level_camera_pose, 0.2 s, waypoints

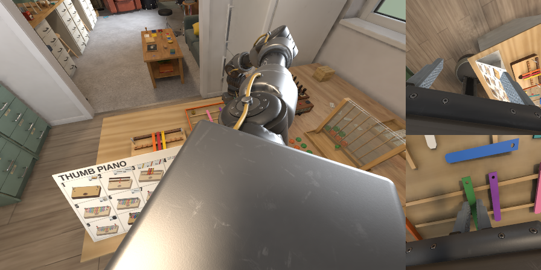R 168 646 703, 0 100 0, -96 0 -28, 13. L -568 220 58, 0 100 0, 41 0 91, 110. Head -66 52. Camera 1469, 0 79 62, 100 0 0
R542662426500600500404500472013 L358555265500600500541500591110 E500500

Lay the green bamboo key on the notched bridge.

R538655424500600500407500463000 L358555264 E501500
